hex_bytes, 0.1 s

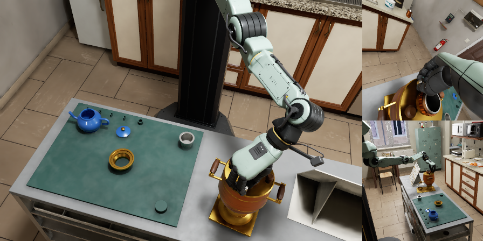R 215 822 448, 0 100 0, -92 0 -39, 9, tips 19 42 149, 31 70 151, 8 70 150, -13 52 67. Base. Camera 1093, 3 77 64, 100 -4 0

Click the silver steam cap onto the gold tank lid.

7FE7FF7EF800800800FFF7F57F0804800800800800800800800800800800800800
